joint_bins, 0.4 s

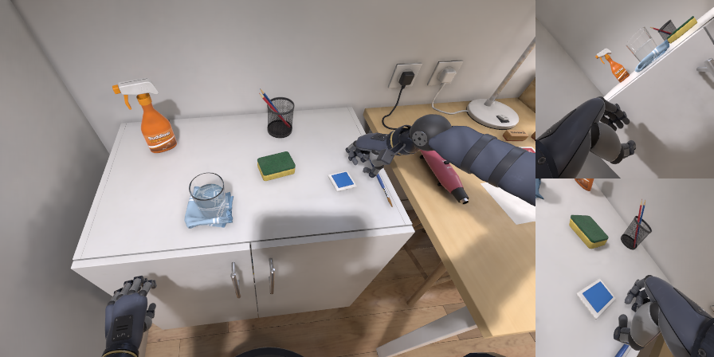R joints 55 60 -68 89 75 -43 -2, 585 -316 788, 0 1 -100, 88 48 0, 11, tips 17 28 106, 18 64 107, 6 44 73, -10 40 65, -21 39 59. L joints -47 5 0 122 -47 -7 52, 335 236 695, 56 3 -83, -83 -4 -56, 31, tips 15 -24 124, 21 -70 125, 4 -70 125, -13 -70 121, -28 -72 109. Torso joints 637. Camera 126 -9 1343, 63 -7 -77, -11 -99 0

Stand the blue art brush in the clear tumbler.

133 118 140 89 199 96 1 32 128 128 128 128 128 128 128 128 128 128 128 128 128 128 128 128 128 128 128 128 128 128 81 128 128 128 128 128 128 128 128 128 128 128 128 128 128 128 128
